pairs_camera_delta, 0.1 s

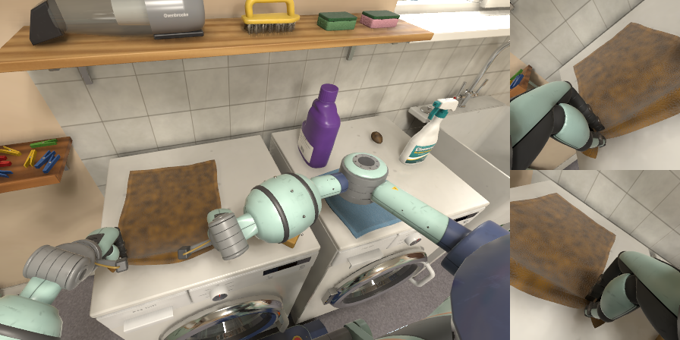R -95 181 643, -6 70 71, -22 -70 68, 0, tips 15 37 126, 22 52 126, 4 51 126, -12 47 122. L -324 213 599, -4 70 71, 23 70 -68, 1, tips 15 -37 126, 21 -53 127, 4 -52 126, -12 -47 122. Camera 652, 4 -71 -71

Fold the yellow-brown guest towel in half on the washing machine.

R: position x=+4 y=-19 z=-37 rotation rx=-0.1 ry=+0.1 rz=-0.1 grip=-1 thumb thumb_x=+5 thumb_y=+42 thumb_z=-23 index index_x=-3 index_y=-25 index_z=-13 middle middle_x=+1 middle_y=-12 middle_z=-8 ring ring_x=+0 ring_y=+0 ring_z=+0 | L: position x=+4 y=-20 z=-37 rotation rx=-0.1 ry=+0.2 rz=+0.4 grip=-1 thumb thumb_x=+5 thumb_y=-43 thumb_z=-23 index index_x=-3 index_y=+26 index_z=-13 middle middle_x=+1 middle_y=+13 middle_z=-8 ring ring_x=+0 ring_y=-1 ring_z=+0
